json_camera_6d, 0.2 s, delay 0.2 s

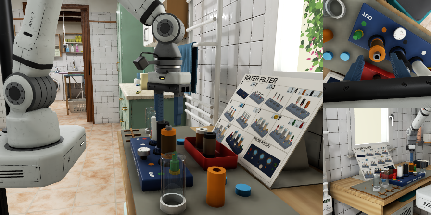R 17 28 650, 0 98 18, -72 -13 69, 53. Base. Camera 309, 0 -98 -18
{"arm": {"position": [0.017, 0.028, 0.650], "rotation": [-0.697, 0.129, -0.705, -0.717, -0.127, 0.686], "gripper": 0.053}, "base": [0.000, 0.000, 0.000]}

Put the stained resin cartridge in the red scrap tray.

{"arm": {"position": [0.018, 0.074, 0.661], "rotation": [-0.697, 0.129, -0.705, -0.717, -0.126, 0.686], "gripper": 0.053}, "base": [0.000, 0.000, 0.000]}
